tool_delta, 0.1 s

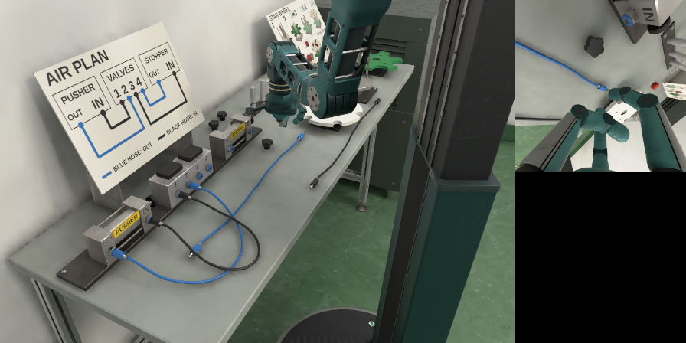R 73 621 1178, 18 84 51, 28 -54 79, 34, tips 0 29 106, 20 12 152, -21 12 153. Base. Camera 1534, -2 56 83, 100 3 0

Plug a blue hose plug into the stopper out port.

R488532536500491513499i500500500m500500500 B500500500
